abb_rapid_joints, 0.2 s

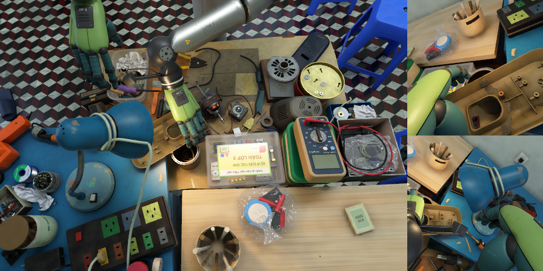R joints 35 27 -30 115 24 -97 34, 543 -157 237, 0 0 -100, 100 8 0, 96, tips 15 -12 123, 21 106 124, 4 106 125, -13 107 122, -28 104 102. L joints 39 -2 -58 65 -8 -80 98, 610 -34 27, 15 -14 -98, -78 -62 -4, 96, tips 15 27 115, 21 -118 116, 4 -120 116, -13 -121 113, -29 -117 92. Camera 861 107 701, -32 -9 -94, -10 99 -6
T_ROB_R: MoveAbsJ [35.3,26.8,-30.4,115.4,24.3,-97.3,34.3], vmax, fine, tool0;
T_ROB_R: g_MoveTo 96.0;
T_ROB_R: Set_thumb [14.9,-11.9,123.1];
T_ROB_R: Set_index [21.1,105.6,124.2];
T_ROB_R: Set_middle [3.9,106.2,125.3];
T_ROB_R: Set_ring [-12.6,106.7,121.6];
T_ROB_R: Set_little [-28.2,104.3,102.2];
T_ROB_L: MoveAbsJ [39.0,-2.3,-58.5,65.0,-8.4,-80.5,97.7], vmax, fine, tool0;
T_ROB_L: g_MoveTo 96.0;
T_ROB_L: Set_thumb [14.7,27.2,114.6];
T_ROB_L: Set_index [20.8,-118.5,115.8];
T_ROB_L: Set_middle [3.9,-119.9,116.4];
T_ROB_L: Set_ring [-12.5,-120.8,112.6];
T_ROB_L: Set_little [-28.6,-117.0,92.2];

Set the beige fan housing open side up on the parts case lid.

T_ROB_L: MoveAbsJ [39.8,-2.2,-60.0,63.5,-7.3,-79.6,99.0], vmax, fine, tool0;
T_ROB_L: Set_thumb [14.8,26.9,114.5];
T_ROB_L: Set_index [20.9,-119.8,115.5];
T_ROB_L: Set_middle [3.9,-120.7,115.8];
T_ROB_L: Set_ring [-12.6,-121.3,112.6];
T_ROB_L: Set_little [-28.7,-117.7,91.9];
